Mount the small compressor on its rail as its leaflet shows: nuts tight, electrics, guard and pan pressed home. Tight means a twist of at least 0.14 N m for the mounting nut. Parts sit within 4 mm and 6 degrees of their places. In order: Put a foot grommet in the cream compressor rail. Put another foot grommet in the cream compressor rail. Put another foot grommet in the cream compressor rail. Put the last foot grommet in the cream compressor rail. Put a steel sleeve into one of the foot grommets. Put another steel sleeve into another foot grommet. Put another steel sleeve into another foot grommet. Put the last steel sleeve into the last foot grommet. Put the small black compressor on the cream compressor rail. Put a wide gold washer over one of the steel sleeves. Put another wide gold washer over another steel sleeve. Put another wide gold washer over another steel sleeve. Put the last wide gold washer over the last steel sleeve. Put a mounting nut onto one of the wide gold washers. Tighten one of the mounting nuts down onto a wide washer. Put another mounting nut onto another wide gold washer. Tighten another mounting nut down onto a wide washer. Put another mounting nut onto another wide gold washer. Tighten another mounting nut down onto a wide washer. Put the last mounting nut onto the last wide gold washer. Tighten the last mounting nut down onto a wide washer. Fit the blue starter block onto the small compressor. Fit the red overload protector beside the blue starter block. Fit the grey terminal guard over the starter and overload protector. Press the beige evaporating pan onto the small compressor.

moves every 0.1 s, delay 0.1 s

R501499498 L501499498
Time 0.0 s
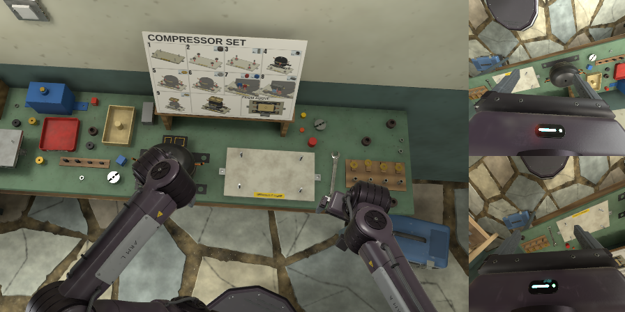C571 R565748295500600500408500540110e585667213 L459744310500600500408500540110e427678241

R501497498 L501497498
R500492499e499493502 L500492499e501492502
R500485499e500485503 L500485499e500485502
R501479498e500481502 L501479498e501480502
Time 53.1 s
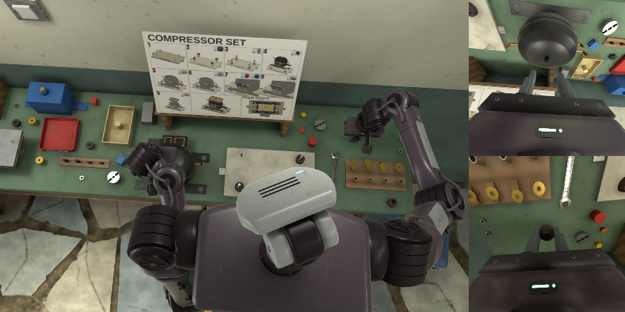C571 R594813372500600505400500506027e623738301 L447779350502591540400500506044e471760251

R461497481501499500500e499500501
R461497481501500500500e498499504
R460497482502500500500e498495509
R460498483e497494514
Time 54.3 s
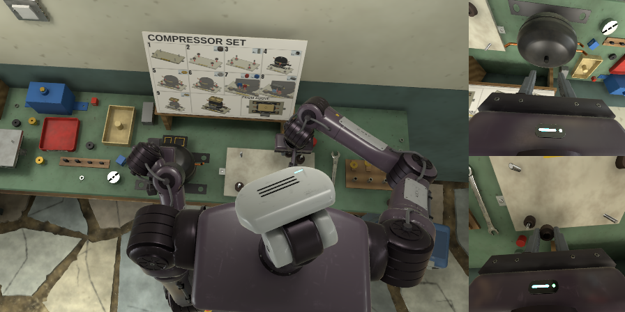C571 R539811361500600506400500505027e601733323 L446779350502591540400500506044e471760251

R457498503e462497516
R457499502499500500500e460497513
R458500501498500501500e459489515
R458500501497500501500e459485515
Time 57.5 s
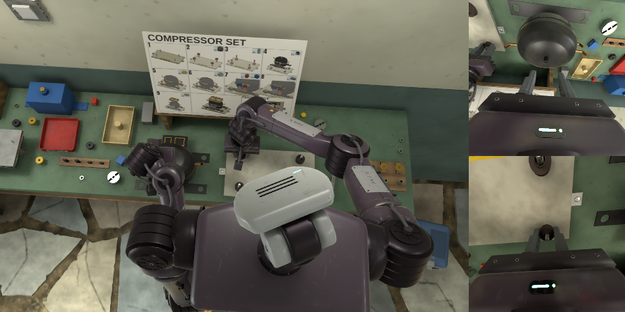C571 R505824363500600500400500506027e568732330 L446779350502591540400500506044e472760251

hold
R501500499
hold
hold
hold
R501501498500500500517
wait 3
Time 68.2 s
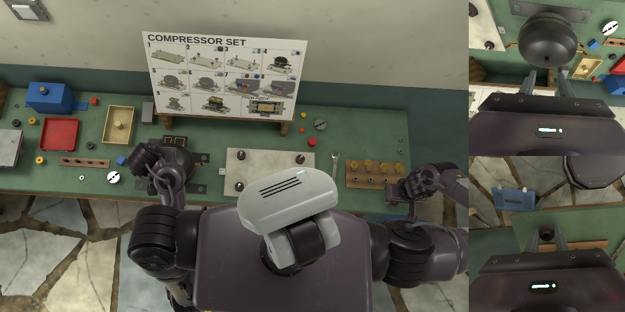C571 R628823323500600499400500506029e650699276 L447779350502591540400500506044e472759251

R479482503
R470490503
R464495505
R462496505
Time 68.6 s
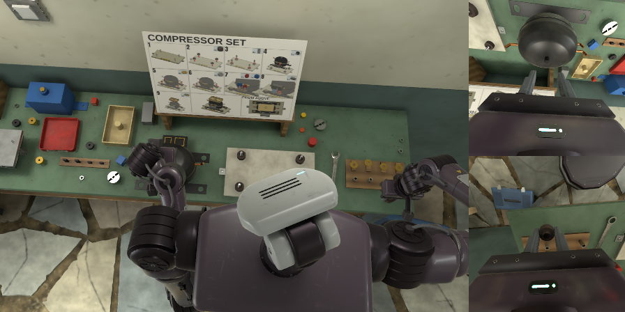C571 R618814324500600499400500505029e650699277 L447779350502591540400500506044e472759251

R462497504
R462497504
R462497505e493513523
R463497505e492512525
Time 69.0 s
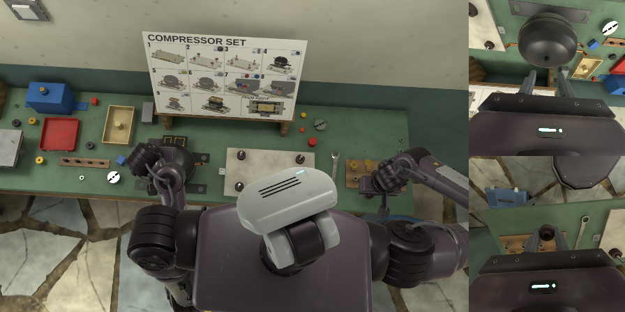C571 R601813327500600499400500505029e647705285 L447779350502591540400500506044e472759251

R463497504
R461497504
R461497504
R462497504
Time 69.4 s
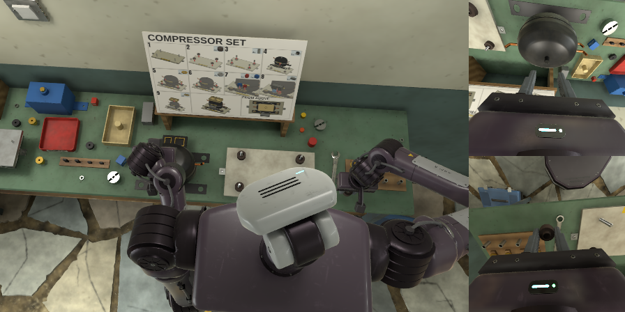C571 R584812329500600499400500505029e641712297 L447779350502591540400500506044e472759251

R462498504
R462498504
R462498503e476513528
R464498502e475511526
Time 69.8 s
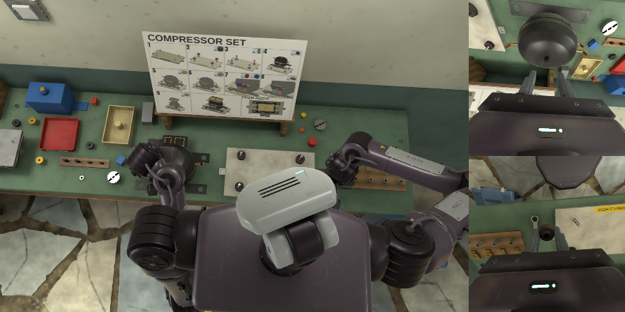C571 R567811332500600499400500506029e631719309 L447779350502591540400500506044e472759251

R467499501e476511522
R474499500
R484500499
R492500499
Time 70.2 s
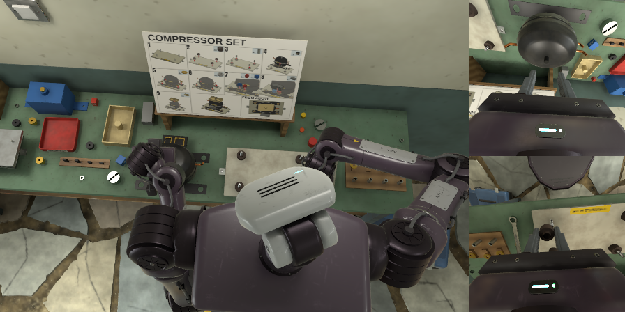C571 R554811332500600499400500505029e623723316 L446779350502591540400500506044e471760251

hold
R500499499
hold
R500500499
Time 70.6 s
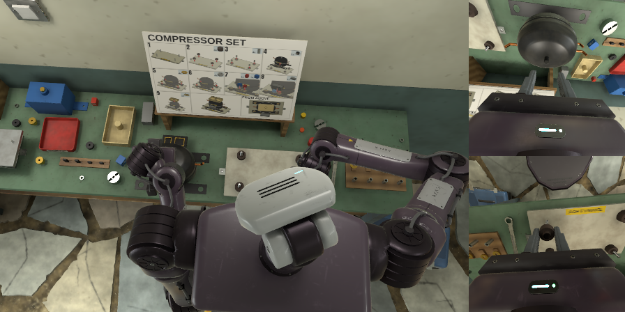C571 R553811332500600499400500505029e622724316 L446779350502591540400500506044e471760251

R499503499
R498507498
R499507498
R500505499501500500500
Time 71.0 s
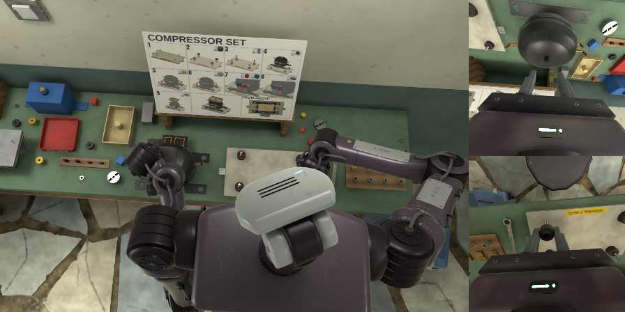C571 R553814332500600499400500505029e622725316 L446779350502591540400500506044e471760251

R500507499
R500509499
R500510499
R500510499
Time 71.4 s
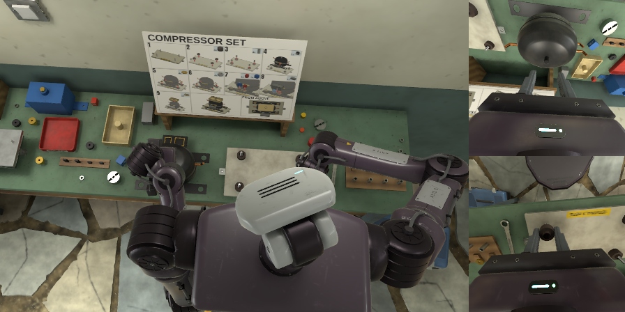C571 R553818332500600500400500505029e621726315 L446779350502591540400500506044e471760251

R499510499
R500510499
R500510499
R500509499
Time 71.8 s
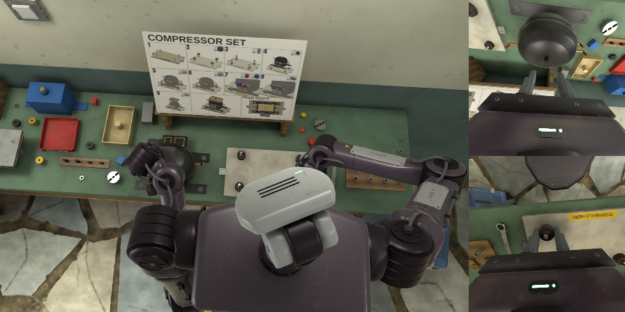C571 R553823332500600500400500506029e621728314 L446779350502591540400500506044e471760251

R500507499
R500505499
hold
R499500499
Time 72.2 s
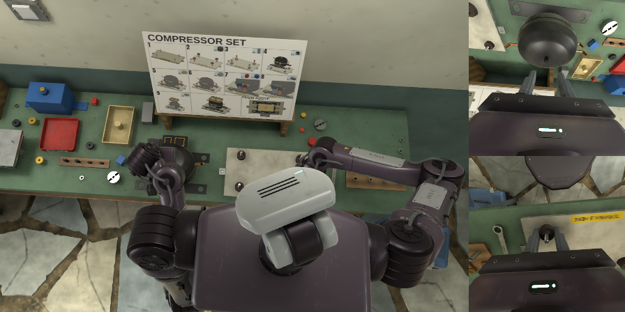C571 R553825332500600500400500506029e620729314 L446779350502591540400500506044e471760251

hold
R500500499
hold
hold
R500499499500500500515
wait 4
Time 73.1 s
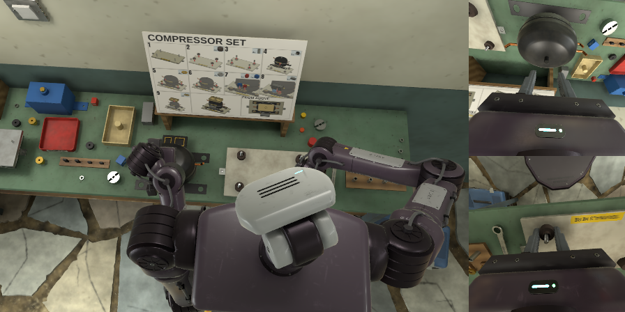C571 R553825332500600500400500506033e620729314 L446779350502591540400500506044e471760251

hold
R500500499
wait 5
R501500499
hold
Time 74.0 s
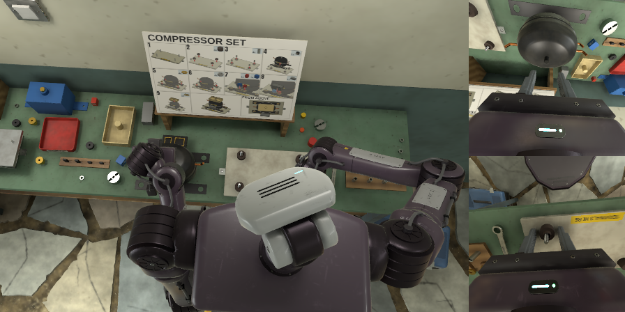C571 R553825332500600500400500506044e620729314 L446779350502591540400500506044e471760251

hold
hold
R500494499
R500488499
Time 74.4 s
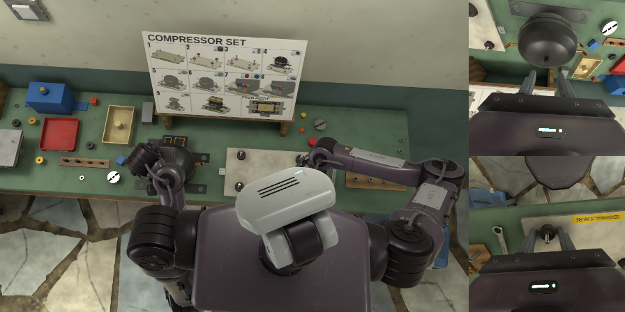C571 R553825332500600500400500505044e621729314 L446779350502591540400500506044e471760251

R500481500
R501476500e503489505
R506477501
R512482502500500500497
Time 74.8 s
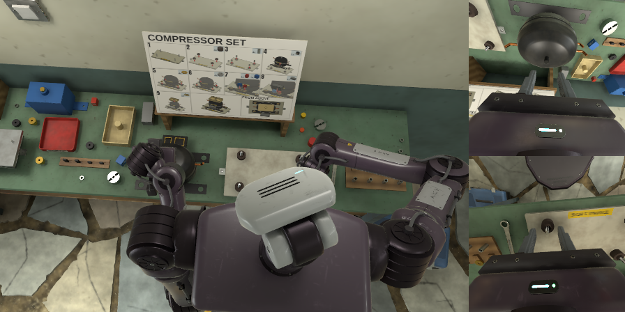C571 R554815332500600500400500505044e623724315 L446779350502591540400500506044e472759251

R519489504
R526496505
R529499506500500500497
R529500507
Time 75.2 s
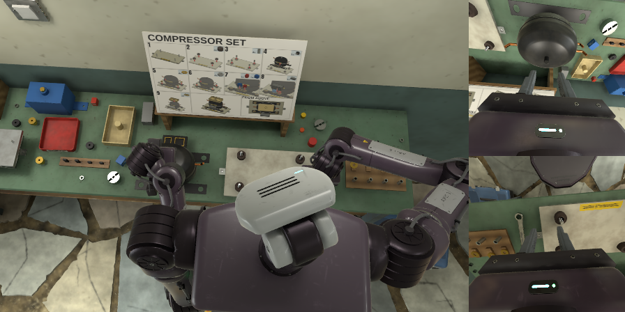C571 R565813335499600500400499505038e630720309 L446779350502591540400500506044e472759251

R529500507500500500497
R529500506
R530500506500500500497
R530500507
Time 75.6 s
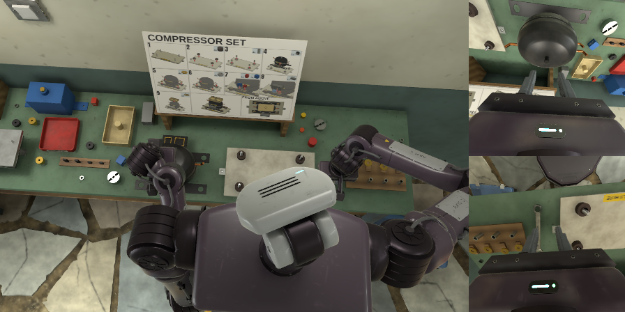C571 R578813338499600500400499505032e637715302 L447779350502591540400500506044e472759251

R529500507500500499497
R528500506
R528500506500500500497
R528501506e507490492
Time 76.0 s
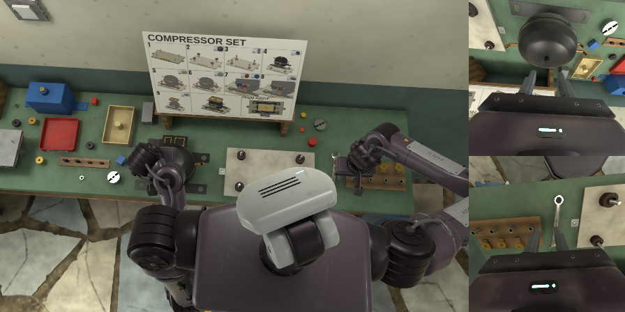C571 R592813342500600499400500505026e641711297 L447779350502591540400500506044e472759251

R522505504
R516509503
R508511501
R502509499
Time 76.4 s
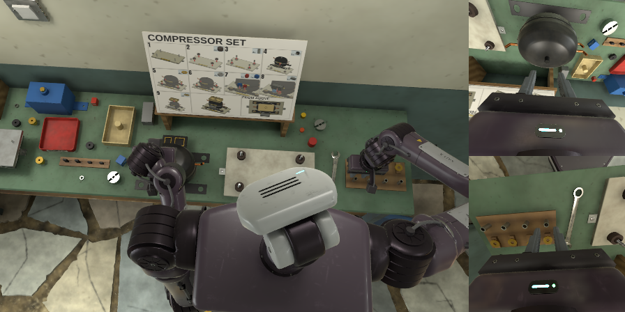C571 R599817343500600499400500505026e642710296 L447779350502591540400500506044e472759251

R499504499
hold
R499499499
hold
R499500499
R498501498
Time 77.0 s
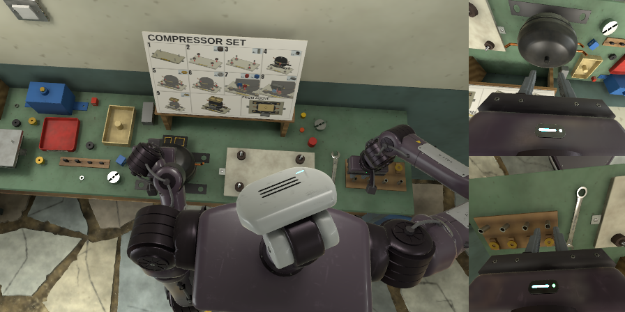C571 R599818343500600499400500505026e642711296 L447779350502591540400500506044e472759251

R498503496
R497503495
R497503496
R498505498
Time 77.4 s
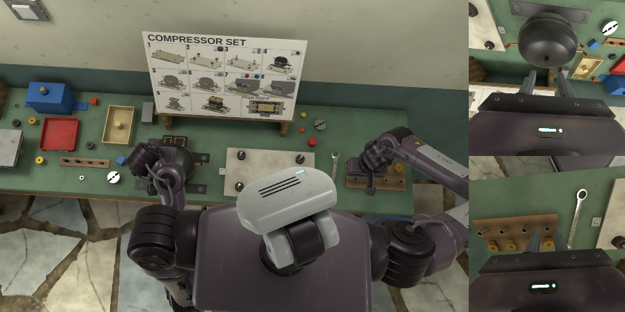C571 R599820342500600499400500505026e642711296 L447779350502591540400500506044e472759251

R499507499
R499507499
R499506499
R499503499
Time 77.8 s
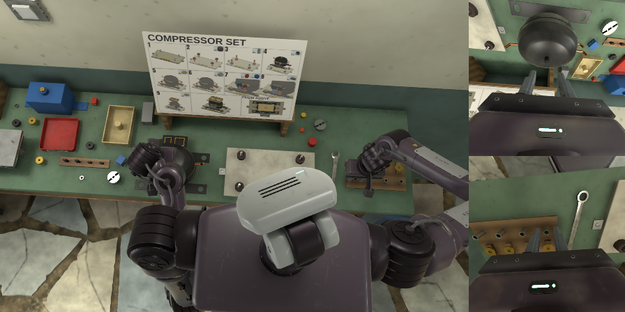C571 R599823342500600499400500505026e641713296 L447779350502591540400500506044e472759251

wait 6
R499499499500500500497
hold
hold
hold
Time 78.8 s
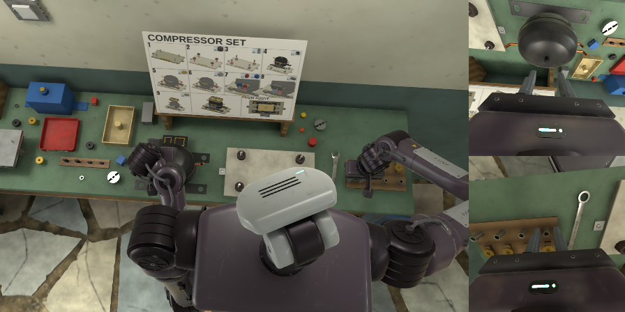C571 R599824342500600499400500505026e641713296 L447779350502591540400500506044e472759251

hold
R499499499501500500497
hold
R499499499500500500497
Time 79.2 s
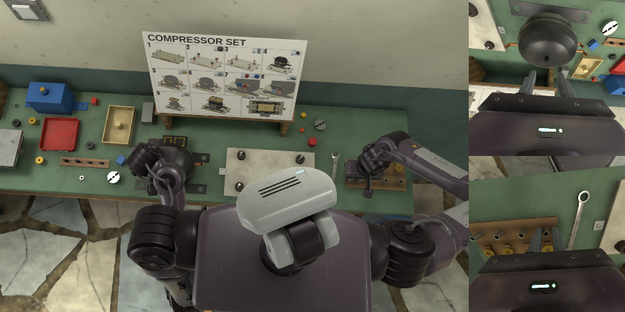C571 R598824342499600500400499505020e641713296 L447779350502591540400500506044e472759251

hold
R499499500500500500497
hold
R499500499500500500497
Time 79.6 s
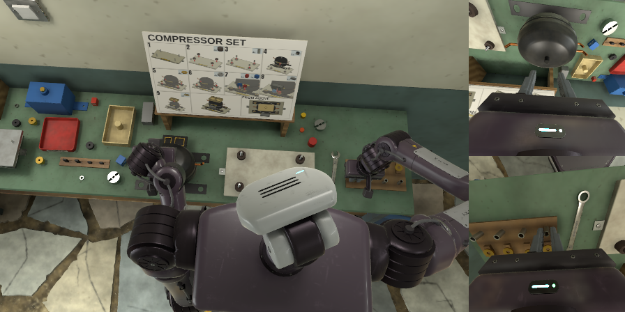C571 R598824342499600500400499505014e641713296 L447779350502591540400500506044e472759251

hold
R499500499500500500497
hold
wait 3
R499493499
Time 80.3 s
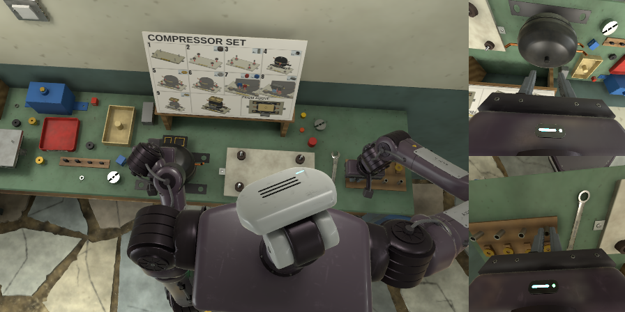C571 R599824342499600500400499505011e641713296 L447779350502591540400500506044e472759251

R499486498
R498477499
R498471499
R493474502
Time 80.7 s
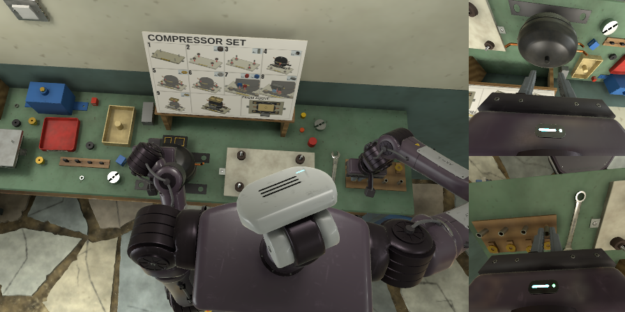C571 R598816342499600500400499505011e643709294 L447779350502591540400500506044e472759251

R486482505
R479490509
R473496512e487507524
R470498513
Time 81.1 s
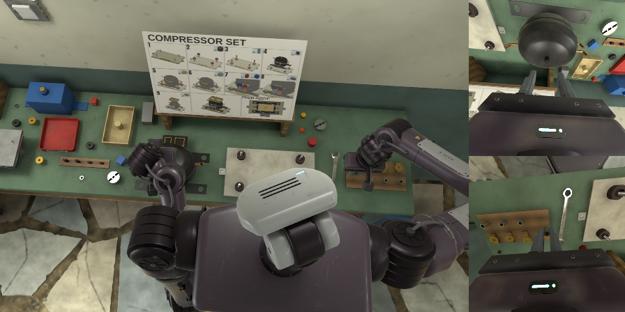C571 R591810345499600500400499505011e640711300 L447779350502591540400500506044e471760251

R470497512
R471497511
R471498512
R471499513
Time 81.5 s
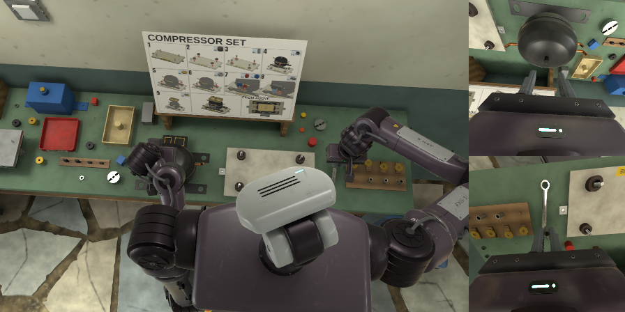C571 R578809351499600500400499505011e633715310 L447779350502591540400500506044e471760251

R470499513
R470498512
R471498511
R472499509e477500521
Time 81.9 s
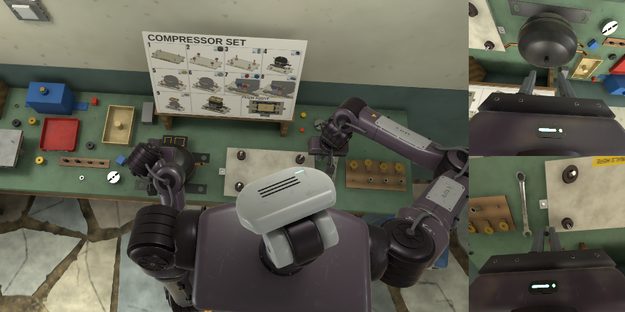C571 R565809357499600500400499505011e623718319 L446779350502591540400500506044e471760251

R473501506e477494522
R480504503e483497515
R489506500
R496504499
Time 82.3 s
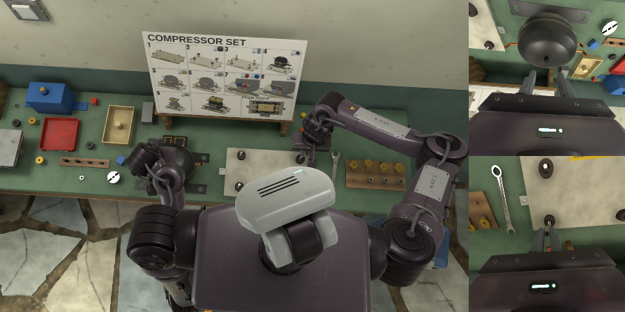C571 R555810360500600500400500505011e616717325 L446779350502591540400500506044e471760251

hold
R500500499
hold
hold
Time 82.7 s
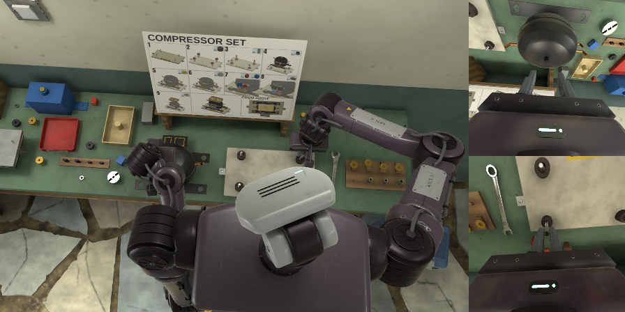C571 R555811360499600500400499505011e615718326 L446779350502591540400500506044e471760251

R500500498
R501501498
R501502498
R500502499
R500503499
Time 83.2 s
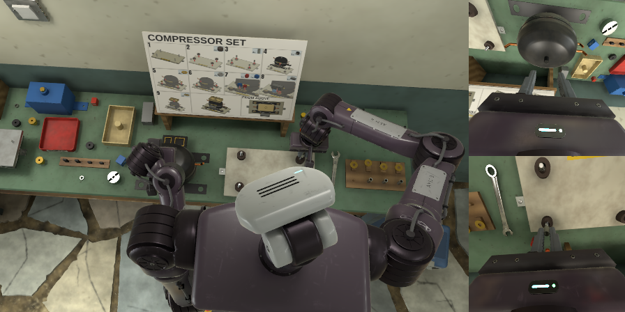C571 R555812359499600500400499505011e616718325 L446779350502591540400500506044e471760251

R500504499
R500505499
R500506499
R500505498
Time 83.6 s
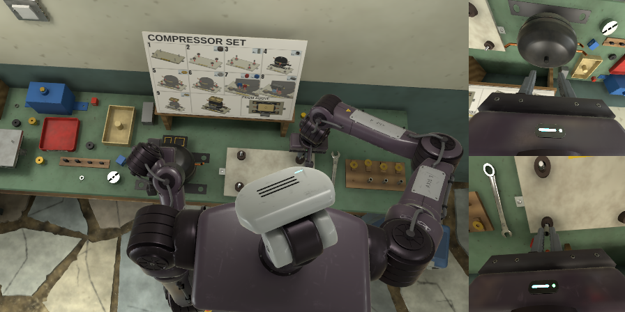C571 R555814360499600500400499505011e615719325 L446779350502591540400500506044e471760251

R500504498
R500503498
R500503499
hold
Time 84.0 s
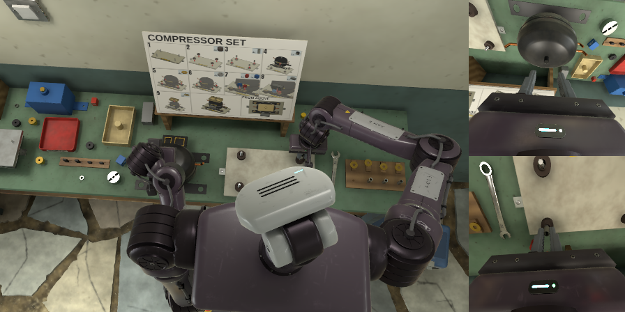C571 R555816360499600500400499505011e615720325 L446779350502591540400500506044e471760251

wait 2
R500500498
R500501498
R500502498
R500502498
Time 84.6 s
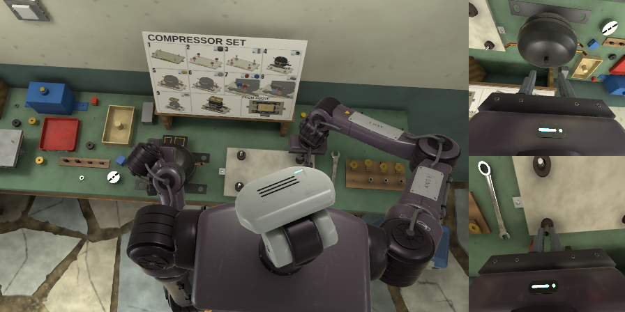C571 R555817360499600500400499505011e614720325 L446779350502591540400500506044e471760251

R500502498
R500504498
R500506498
R500507498
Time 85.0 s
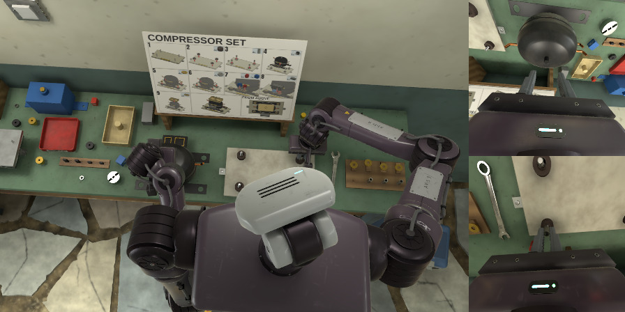C571 R555817360499600500400499505011e614720325 L446779349502591541400500506044e471760251

R500508498
R500509498
R500508499
R500507499500500500507
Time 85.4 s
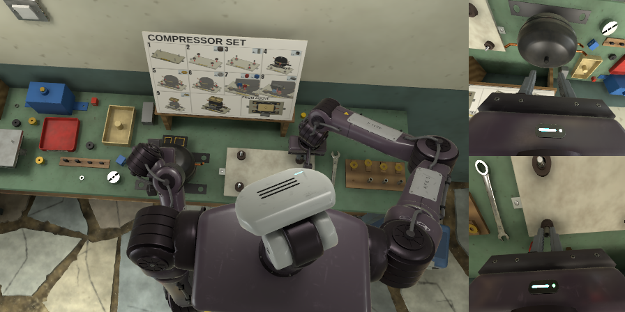C571 R555819360500600500400500505011e614721325 L446779350502591541400500506044e471760251

hold
hold
R500505498
hold
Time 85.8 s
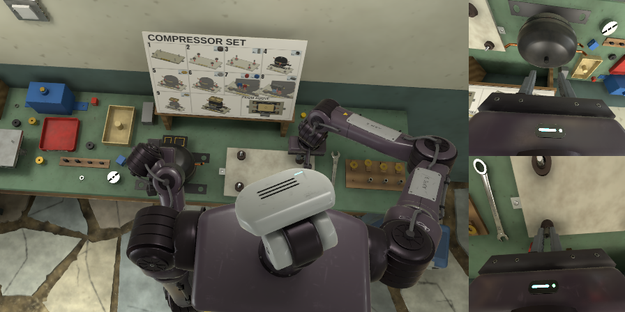C571 R555819360500600500400500505011e613721325 L446779350502591540400500506044e471760251

hold
hold
R500502498
R499500498
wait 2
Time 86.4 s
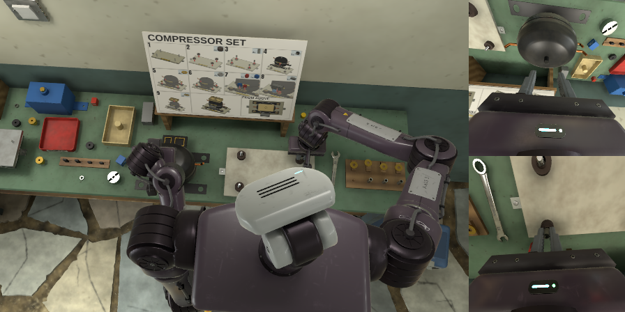C571 R555820360500600500400500505011e613721325 L446779350502591540400500506044e471760251

R499501497
hold
R499502497
R499503497
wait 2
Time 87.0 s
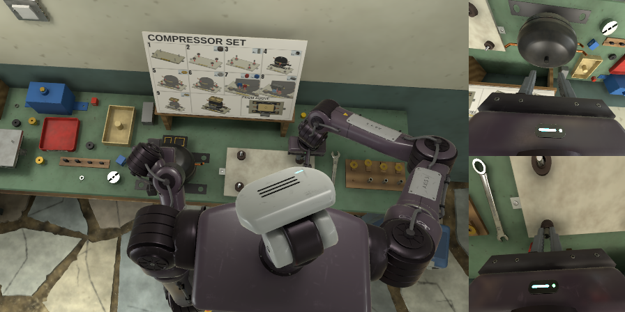C571 R555820360500600500400500506011e613721325 L446779350502591541400500506044e471760251

R500502498
R500502498499500500527
hold
hold
hold
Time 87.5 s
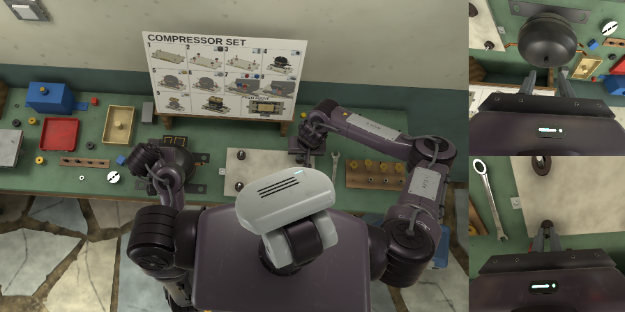C571 R555820360500600500400500506014e613721325 L446779350502591540400500506044e471760251

hold
hold
hold
R500501499
R500504499
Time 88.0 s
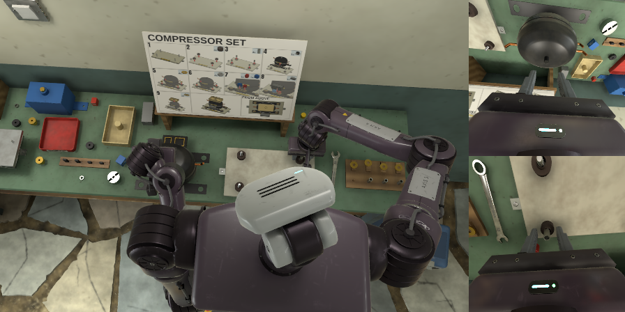C571 R555820359500600499400500506038e613722325 L446779350502591541400500506044e471760251

R500507499
R500508500
R500507500
R499504499
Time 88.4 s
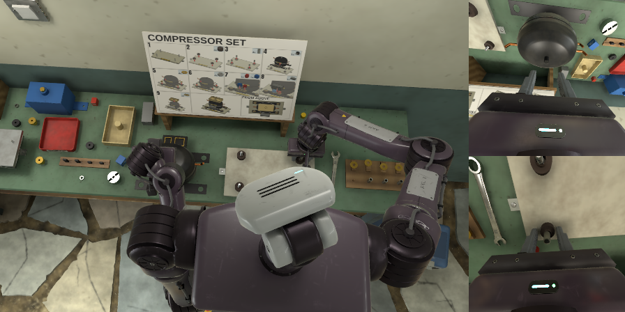C571 R555824359500600499400500505038e612723325 L446779350502591540400500506044e471760251

R500502499
hold
hold
R500499499
R500499499500500500497
